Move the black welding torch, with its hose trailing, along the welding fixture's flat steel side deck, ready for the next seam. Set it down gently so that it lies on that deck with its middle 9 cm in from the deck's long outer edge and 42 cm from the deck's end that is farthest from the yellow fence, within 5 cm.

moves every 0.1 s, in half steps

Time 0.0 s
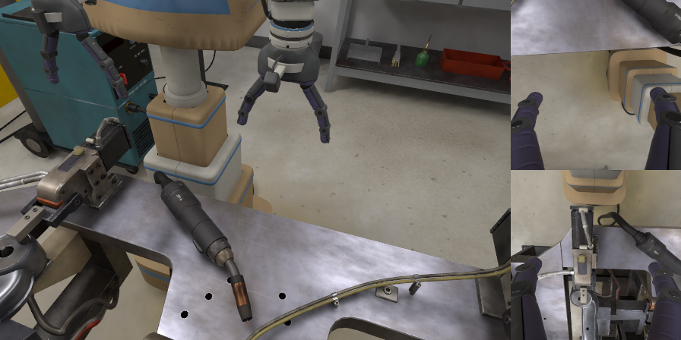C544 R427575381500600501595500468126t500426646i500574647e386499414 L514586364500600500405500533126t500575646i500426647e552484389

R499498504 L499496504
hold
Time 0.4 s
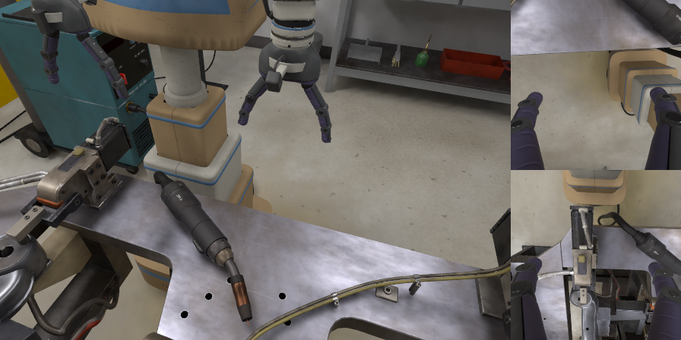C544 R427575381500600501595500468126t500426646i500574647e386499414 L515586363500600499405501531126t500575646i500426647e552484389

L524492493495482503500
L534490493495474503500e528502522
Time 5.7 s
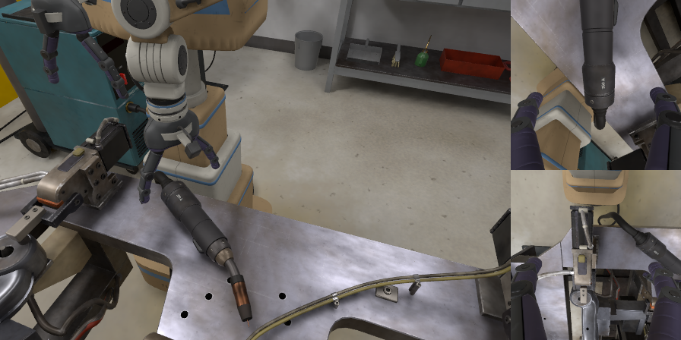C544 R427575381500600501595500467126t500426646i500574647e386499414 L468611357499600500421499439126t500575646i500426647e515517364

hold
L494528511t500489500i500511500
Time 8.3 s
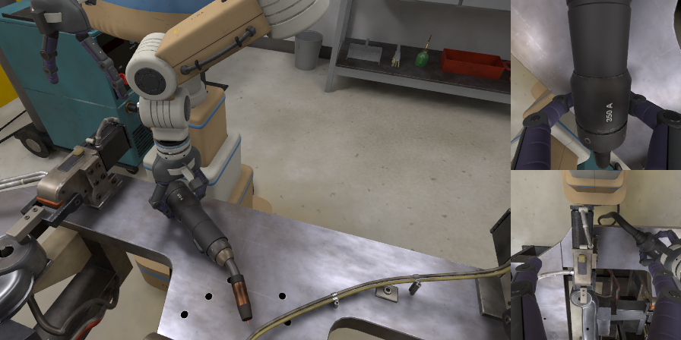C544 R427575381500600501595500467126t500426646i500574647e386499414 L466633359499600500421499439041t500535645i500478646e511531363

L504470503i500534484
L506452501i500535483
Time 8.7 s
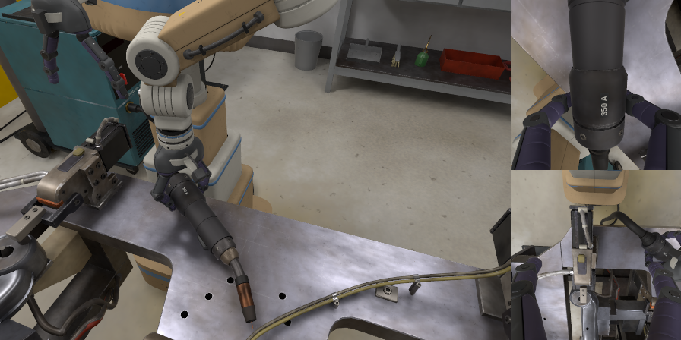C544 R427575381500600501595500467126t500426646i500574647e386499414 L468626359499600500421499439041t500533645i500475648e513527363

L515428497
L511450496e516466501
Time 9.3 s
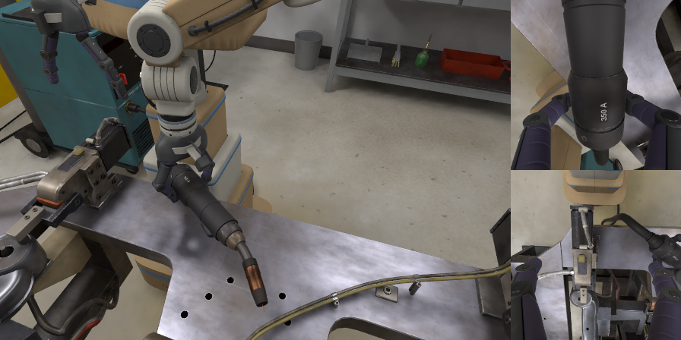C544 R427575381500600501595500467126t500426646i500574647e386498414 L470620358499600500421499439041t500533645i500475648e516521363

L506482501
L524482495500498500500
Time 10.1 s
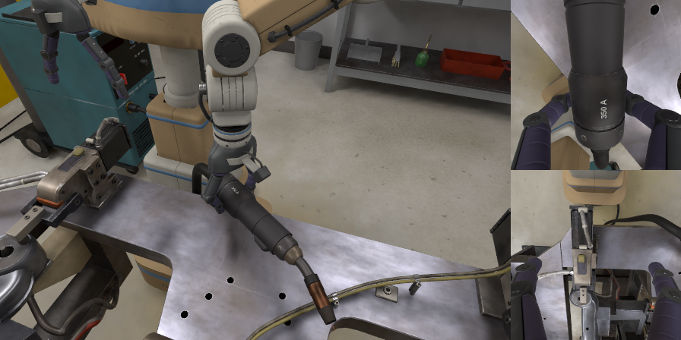C544 R427575381500600501595500467126t500426646i500574647e386498414 L495619351499600500424499435041t500533645i500475648e536521366

L577484481498496500500
L580484480498496500500
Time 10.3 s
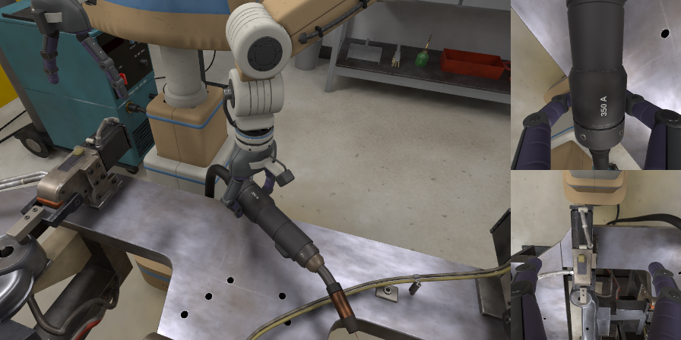C544 R427575381500600501595500467126t500426646i500574647e386498414 L503619349499600500425499434041t500533645i500475648e543521369

L578484479498496500500
L573484480
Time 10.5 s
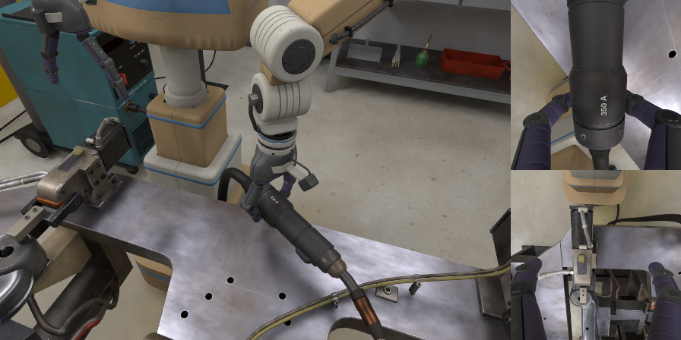C544 R427575381500600501595500467126t500426646i500574647e385498414 L509619347498600499426498433041t500533645i500475648e550521372

L573486482500496498500
L564492485500496500500
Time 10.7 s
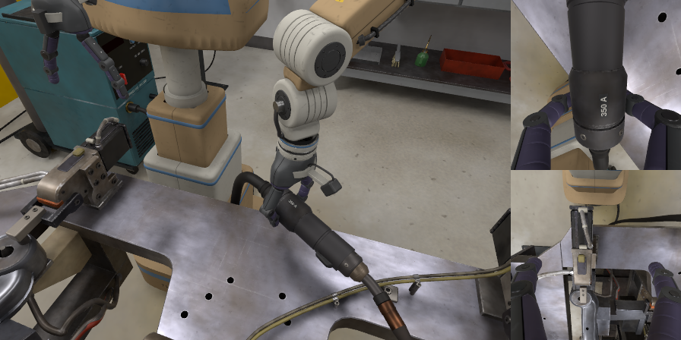C544 R427575381500600501595500468126t500426646i500574647e385498414 L519620344499600500427499431041t500533645i500475648e554521374

L560500486498496500500
L549508490498496500500
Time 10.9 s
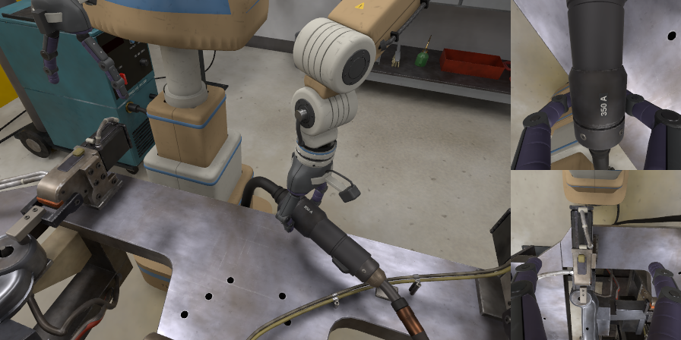C544 R427575381500600501595500468126t500426646i500574647e385498414 L525622343498600500428499430041t500533645i500475648e557522376

L538514494498496498500
L521516496
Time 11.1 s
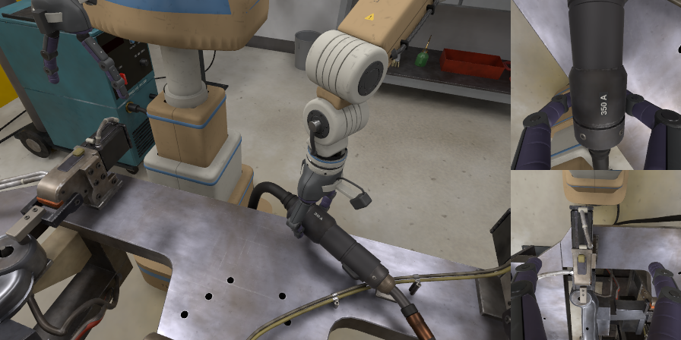C544 R427575381500600501595500467126t500426646i500574647e385498414 L529625342499600500429499429041t500533645i500475648e559524377

L513518498
L504516501498500500500
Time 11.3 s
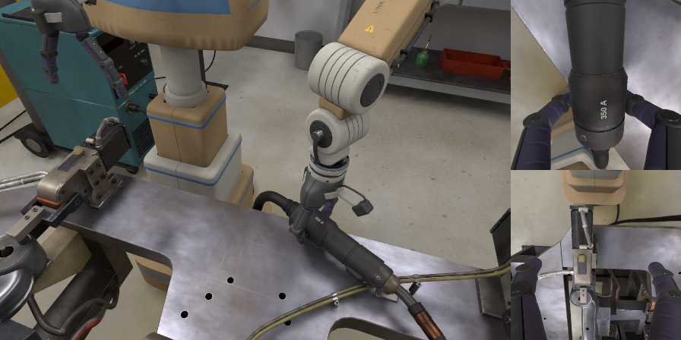C544 R427575381500600501595500467126t500426646i500574647e385498414 L530629341499600500429499429041t500533645i500475648e558526377

L502510502
L501508504
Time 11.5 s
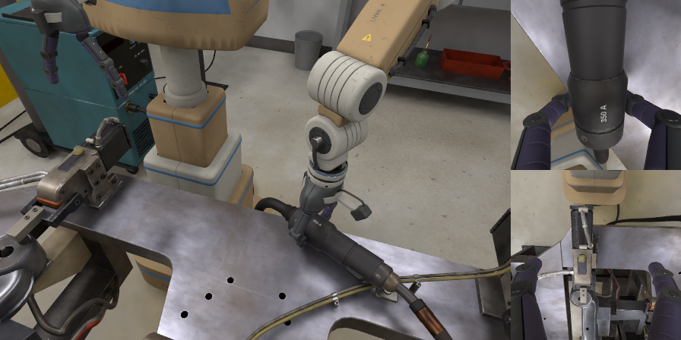C544 R427575381500600501595500467126t500426646i500574647e385498414 L530631341499600499429499429041t500533645i500475648e558527376

L502504502
hold
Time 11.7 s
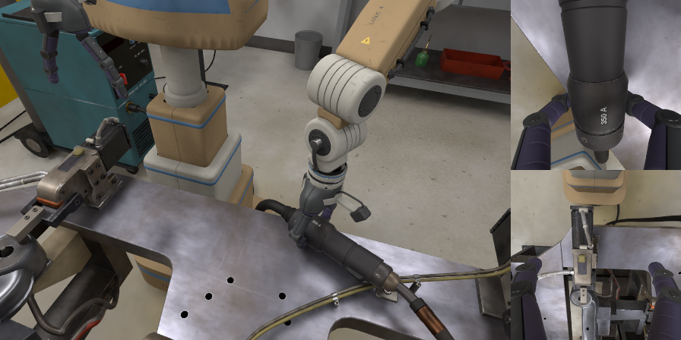C544 R427575382500600501595500467126t500426646i500574647e385498414 L530632341499600499429499429040t500532645i500476648e557528376

hold
hold
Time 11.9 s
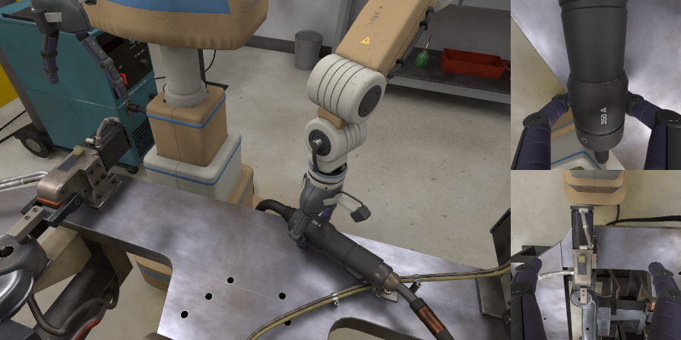C544 R427575382500600501595500468126t500426646i500574647e386499414 L530632341499600499429499429040t500532645i500476648e557528376

hold
L501506504t500486497i500523491
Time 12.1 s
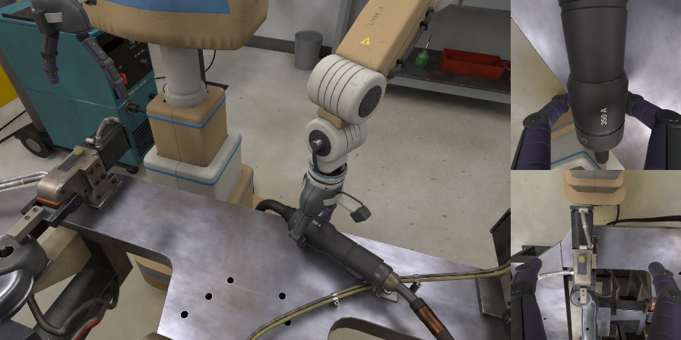C544 R427575381500600501595500468126t500426646i500574647e386499414 L530632341499600499429499429040t500532645i500476648e557528376

Lt500498500i500504499
Lt500502500i500496501
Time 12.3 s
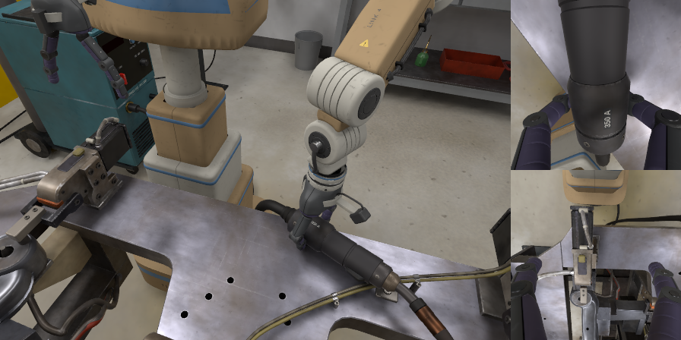C544 R427575382500600501595500467126t500426646i500574647e386499414 L530633341500600499429499429039t500534646i500478646e557528376

Lt500504500i500494502
L501498504t500507500i500486501
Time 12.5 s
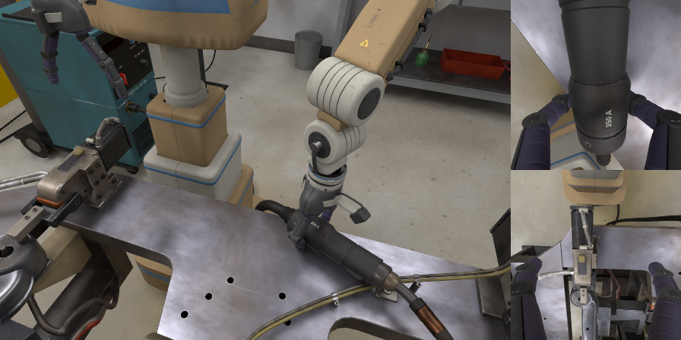C544 R427575381500600501595500467126t500426646i500574647e386499414 L530633341499600499429499429043t500536646i500477646e557528376

L501494504t500521500i500469500
L501478506t500527500i500455496
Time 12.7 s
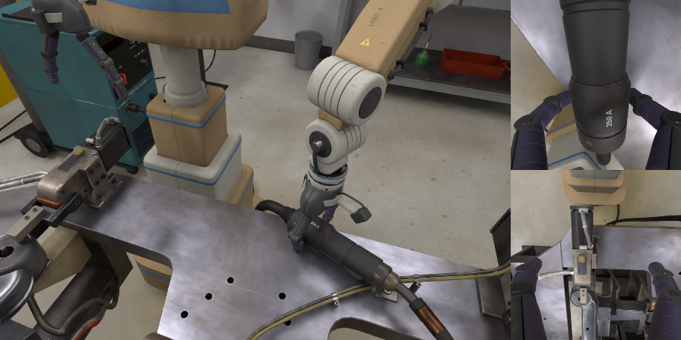C544 R427575381500600501595500468126t500426646i500574647e386499414 L530632341499600499429499429074t500549646i500459648e557528376

L500456508t500517500i500458494
L502432513t500504500i500485498
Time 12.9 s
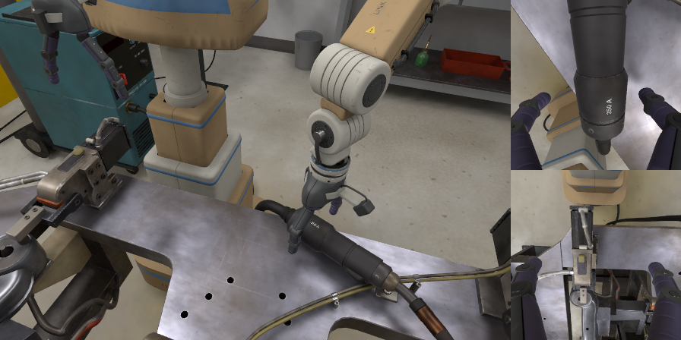C544 R427575381500600501595500468126t500426646i500574647e386499414 L530627342499600499429499429112t500561646i500432644e559526377

L503418515i500504501
L505414524i500511503
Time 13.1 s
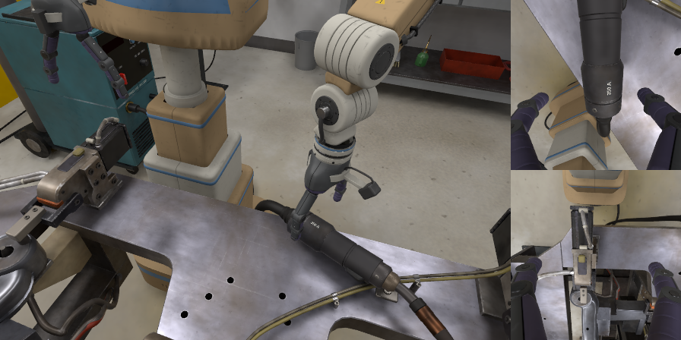C544 R427575382500600501595500467126t500426646i500574647e386499414 L531618343499600498429498429106t500559646i500437645e562523380

L508416528
L508428530
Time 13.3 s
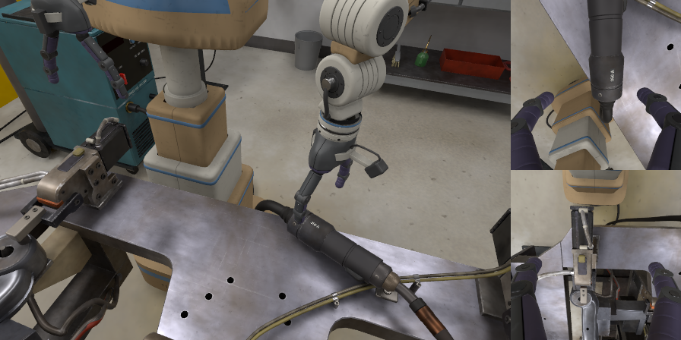C544 R427575381500600501595500467126t500426646i500574647e386499414 L532610346499600498429498429101t500559646i500441646e565520383

L508442528
L504464519
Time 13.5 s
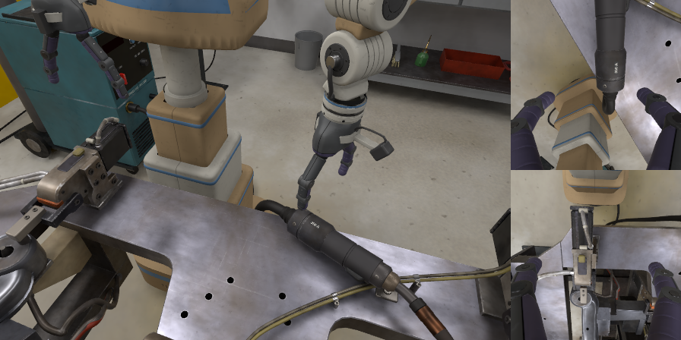C544 R427575382500600501595500467126t500426646i500574647e386499414 L533606348499600498429498429100t500558646i500441647e568518386

hold
hold
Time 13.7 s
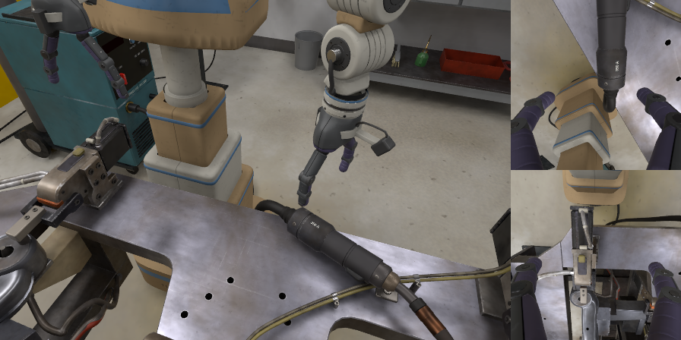C544 R427575381500600501595500468126t500426646i500574647e386499414 L533604349499600499429498429100t500558646i500442647e568518386

L499498504
hold
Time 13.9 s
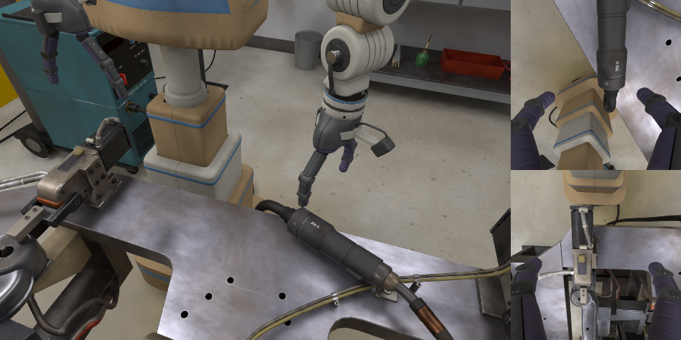C544 R427575381500600501595500468126t500426646i500574647e386499414 L533604349499600499429499429100t500558646i500442647e568518386

hold
hold
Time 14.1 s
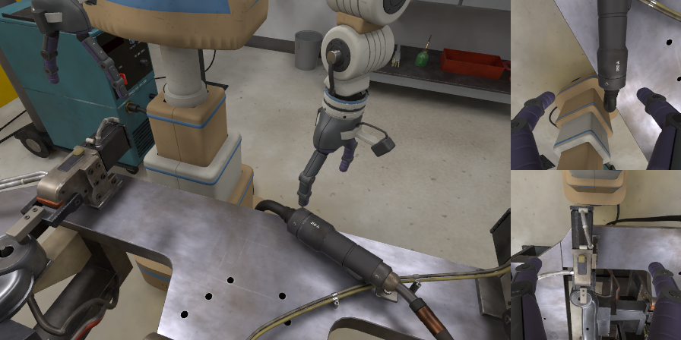C544 R427575381500600501595500468126t500426646i500574647e386499414 L533604349499600499429499429100t500558646i500442647e568518386

hold
hold
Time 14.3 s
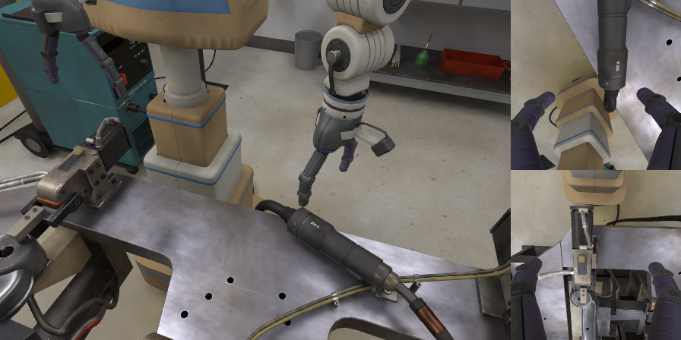C544 R427575381500600501595500468126t500426646i500574647e386499414 L533604349499600499429499429100t500558646i500442647e568518386

hold
hold
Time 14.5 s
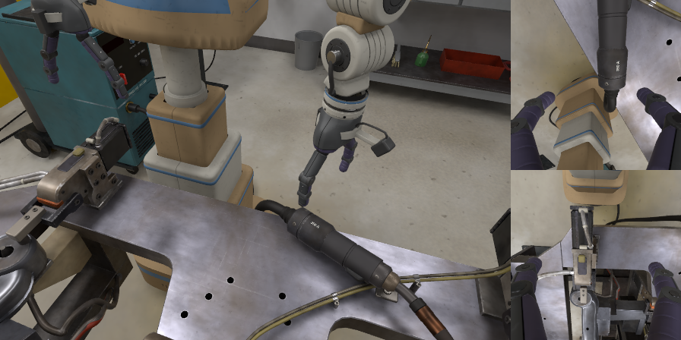C544 R427575381500600501595500467126t500426646i500574647e386499414 L533604349499600499429499429100t500558646i500442647e568518386

hold
hold
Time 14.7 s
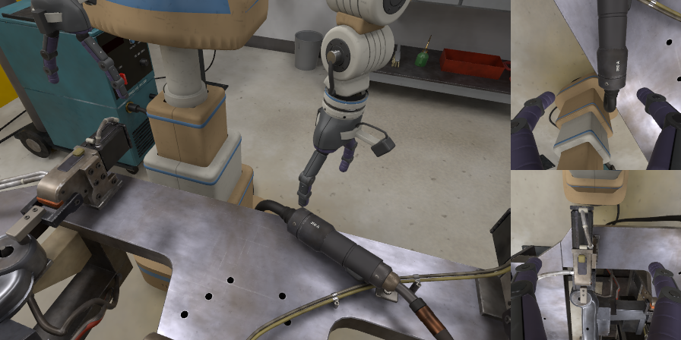C544 R427575381500600501595500467126t500426646i500574647e386499414 L533604349499600499429499429100t500558646i500442647e568518386

done
